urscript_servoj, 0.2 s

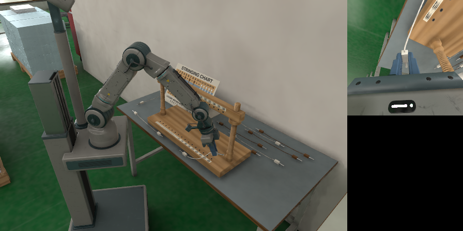R joints 21 30 0 106 -3 24 5, 590 -214 184, 32 -15 -94, 41 91 -1, 13. Torso joints 475. Base. Camera 285 -1073 977, 11 83 -55, 99 -13 0
servoj([0.3737, 0.5201, -0.0022, 1.8466, -0.0525, 0.4196, 0.0895])
rq_move(225)
set_torso([0.475])
set_base([0.000, 0.000, 0.0000])

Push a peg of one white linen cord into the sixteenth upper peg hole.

servoj([0.4704, 0.4652, 0.1077, 1.8610, -0.0382, 0.4627, -0.0792])
rq_move(255)
set_base([0.000, 0.000, -0.0001])
